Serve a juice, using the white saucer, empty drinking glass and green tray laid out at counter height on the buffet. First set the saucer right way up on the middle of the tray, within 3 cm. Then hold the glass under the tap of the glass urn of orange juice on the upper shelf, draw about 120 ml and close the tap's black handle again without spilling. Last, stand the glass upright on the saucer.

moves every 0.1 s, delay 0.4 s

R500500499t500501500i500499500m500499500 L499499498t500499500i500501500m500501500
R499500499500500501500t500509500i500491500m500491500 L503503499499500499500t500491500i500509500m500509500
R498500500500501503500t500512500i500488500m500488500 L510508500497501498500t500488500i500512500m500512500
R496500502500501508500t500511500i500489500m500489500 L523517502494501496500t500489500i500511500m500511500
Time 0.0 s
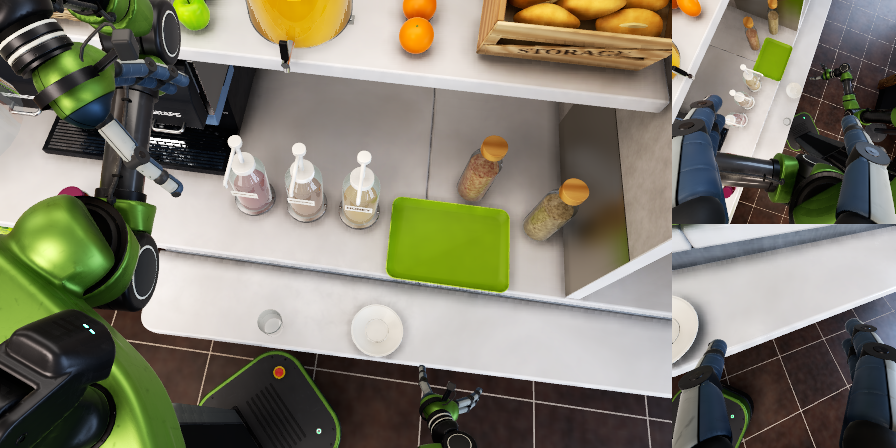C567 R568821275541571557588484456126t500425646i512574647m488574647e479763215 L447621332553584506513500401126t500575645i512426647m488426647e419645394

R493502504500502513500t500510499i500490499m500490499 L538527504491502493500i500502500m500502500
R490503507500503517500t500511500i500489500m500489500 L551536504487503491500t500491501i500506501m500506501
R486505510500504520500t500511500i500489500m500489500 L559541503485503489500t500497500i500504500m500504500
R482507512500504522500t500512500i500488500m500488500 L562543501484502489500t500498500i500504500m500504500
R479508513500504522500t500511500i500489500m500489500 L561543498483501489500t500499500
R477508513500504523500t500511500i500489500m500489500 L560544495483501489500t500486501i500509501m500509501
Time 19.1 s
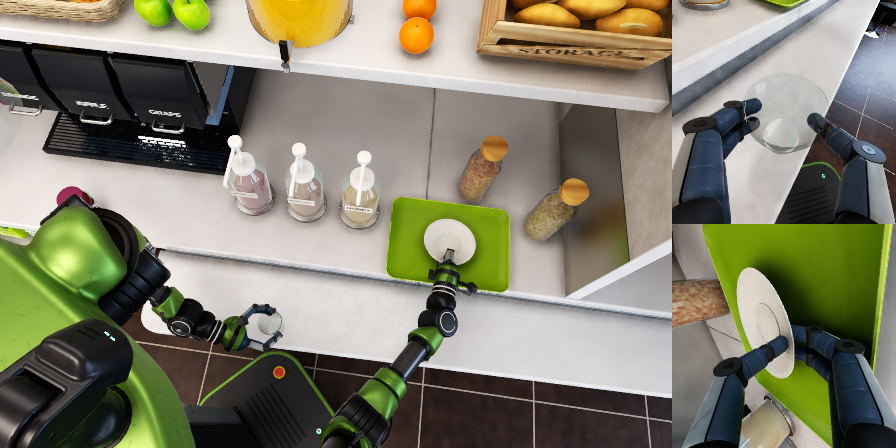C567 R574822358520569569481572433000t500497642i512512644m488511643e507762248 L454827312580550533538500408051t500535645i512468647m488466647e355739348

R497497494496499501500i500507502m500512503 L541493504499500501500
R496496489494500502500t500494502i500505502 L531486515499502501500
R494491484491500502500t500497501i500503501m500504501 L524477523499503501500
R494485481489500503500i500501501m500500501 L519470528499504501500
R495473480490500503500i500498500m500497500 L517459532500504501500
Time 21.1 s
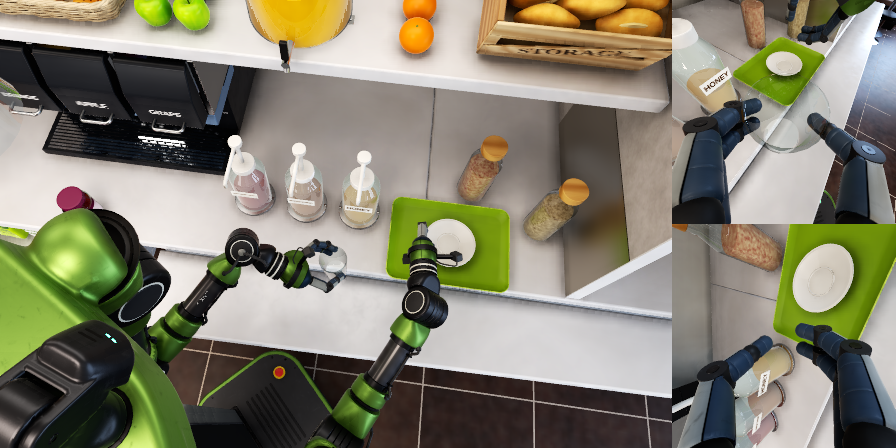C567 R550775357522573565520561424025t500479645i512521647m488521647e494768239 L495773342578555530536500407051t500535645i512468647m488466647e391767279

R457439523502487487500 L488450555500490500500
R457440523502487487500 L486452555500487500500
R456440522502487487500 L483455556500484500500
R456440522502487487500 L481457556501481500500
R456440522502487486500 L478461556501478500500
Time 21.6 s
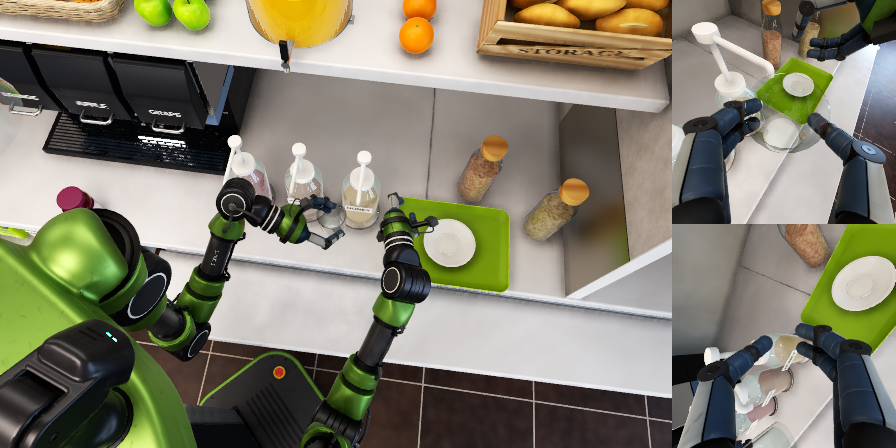C567 R534751366523568570544557431025t500479645i512521647m488521647e494765247 L494752361578555531537500407051t500535645i512468647m488466647e409773300

R456441522501487486500 L475465554501476500500
R455441521501487486500 L472470552500474500500
R454442521501487486500 L470474551500474500500
R453442521501487486500 L468479549501474500500
R452443521501487485500 L468483547501475500500
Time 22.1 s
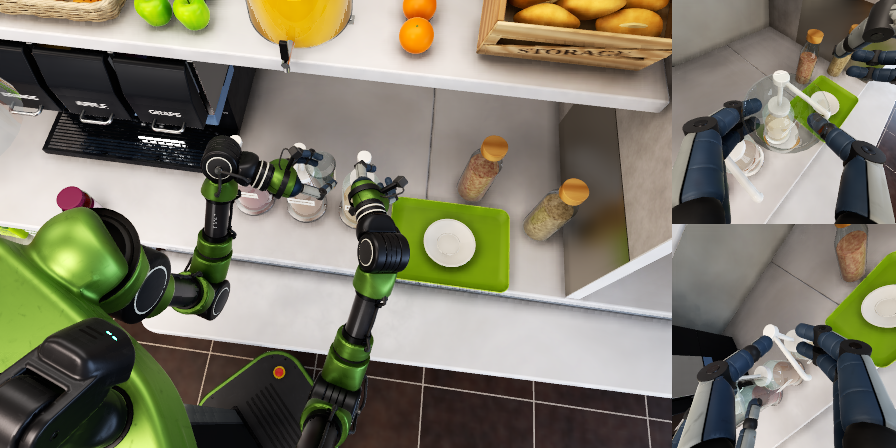C567 R517729376522562575565549441025t500479645i512521647m488521647e494759261 L487735384570555546556500417051t500535645i512468647m488466647e418771321

R451443521500486485500 L471487539501478500500
R450444520500486484500 L477491529501483500500t500472492i500526492m500527492
R449445520499485484500 L485494517500489500500
R448447520499485484500
R448450520499484483500
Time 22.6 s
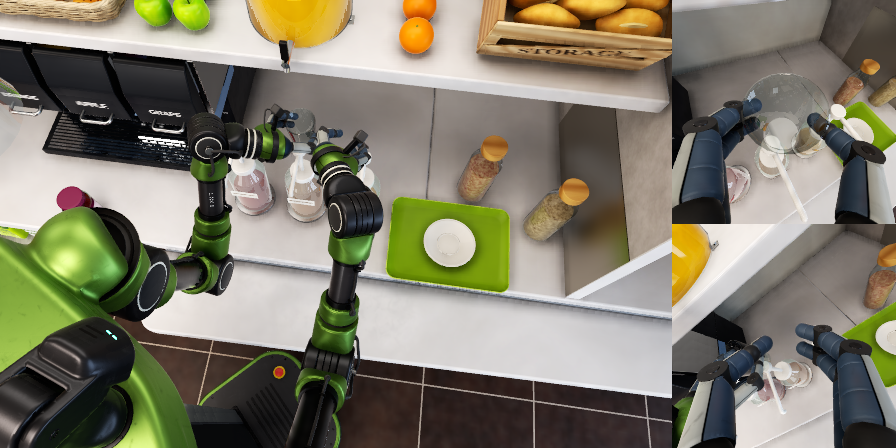C567 R499707385520557580582535454025t500479645i512521647m488521647e491747278 L476726405550555567580500440051t500535645i512468647m488466647e420767333

R448454520499484483500 L499498499
R456464517499486485500
R467475513499489488500 L500499498501500500500
R481486507500492492500
R490493502
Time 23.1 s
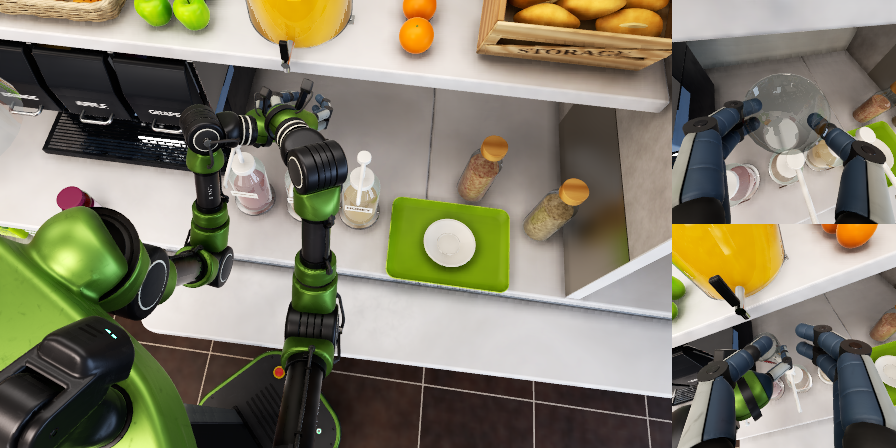C567 R480686394516554582595515471025t500479645i512521647m488521647e484729294 L469724413539555574588500453051t500535645i512468646m488466646e420766336

hold
hold
hold
L499498498
hold
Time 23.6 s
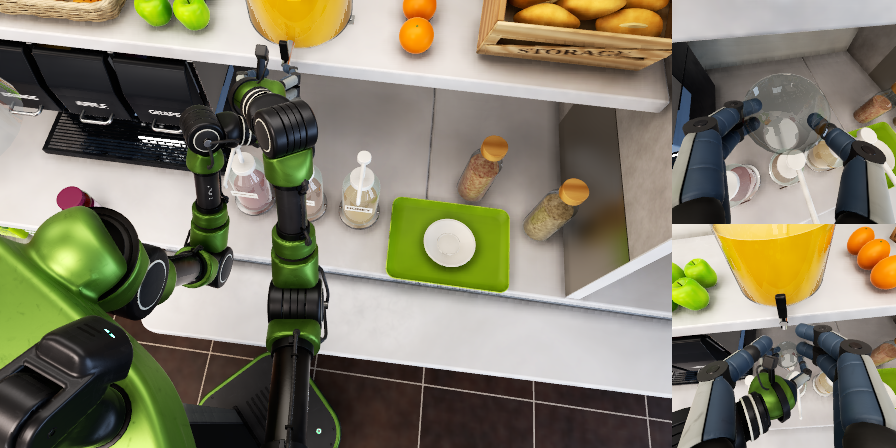C567 R468677400513553584599500485025t500479645i512521647m488521647e478718300 L469724413539555574588500453051t500535645i512468646m488466646e420766336

hold
hold
R501499497 L500498497
hold
hold
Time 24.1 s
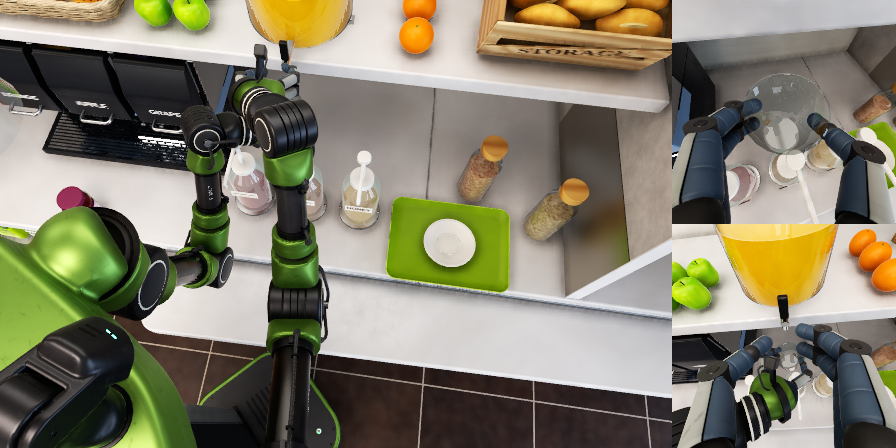C567 R467677400512553584599499486025t500479645i512521647m488521647e478717300 L469724413539555574588500453051t500535645i512468646m488466646e420766336

L499498498
hold
hold
hold
R501498504498500501500t500493500i500507500m500507500 L500498499
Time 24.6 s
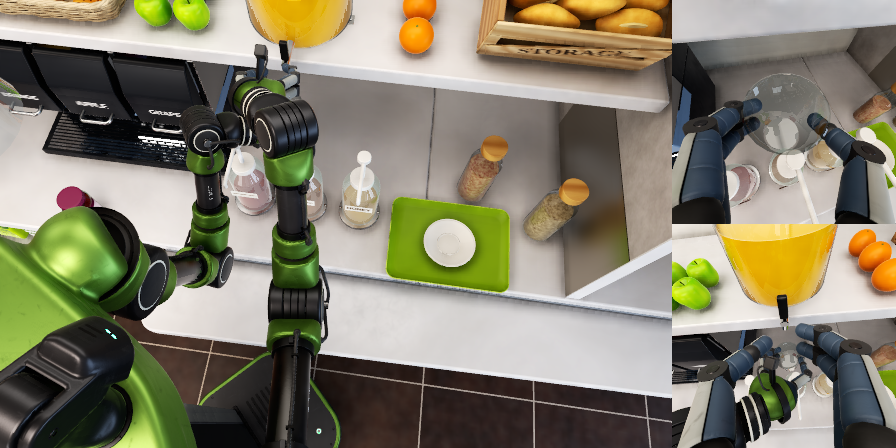C567 R467677400512553584599500486025t500479645i512521647m488521647e478717300 L469723413539555574588500453051t500535645i512468646m488466646e420766336

R502497513495500501500t500491500i500508500m500508500 L500498501
R504496526491500501500 L501499504
R504497536489500502500 L501499507
R504500535490500501500 L501499509
R503503528493500501500 L501499510
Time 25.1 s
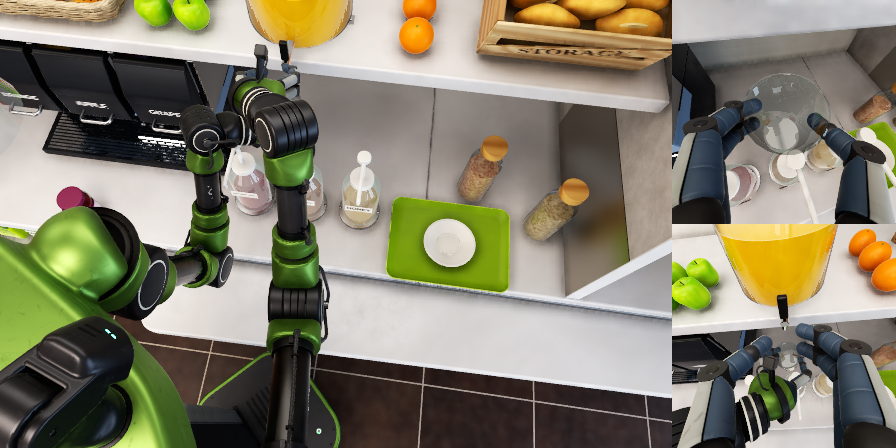C567 R467677400512553584599500486027t500478645i512522647m488522647e478717300 L469723413539555574588500453051t500535645i512468646m488466646e420766336

R502507520 L502498510
R502509514 L502498509
R502510511 L501497507
R502509510 L501498505
R501506507
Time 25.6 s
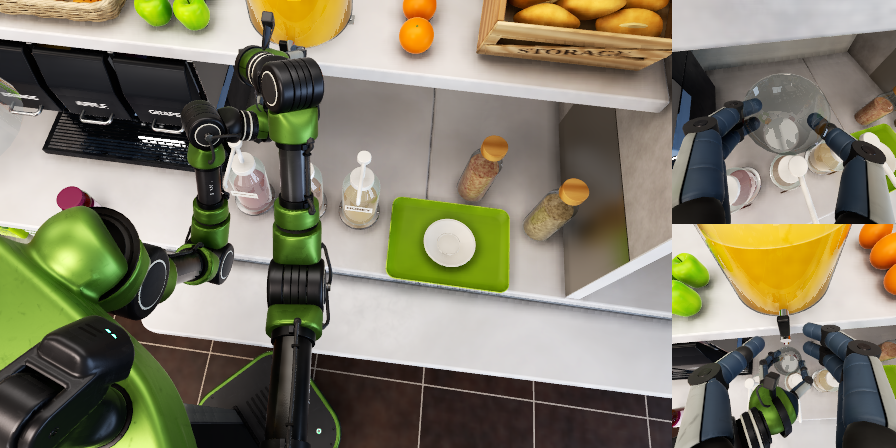C567 R469677412511563577599500486042t500470645i512529647m488529647e479703306 L470723417539555574588500453051t500535645i512468646m488466646e420765338

hold
hold
hold
hold
hold
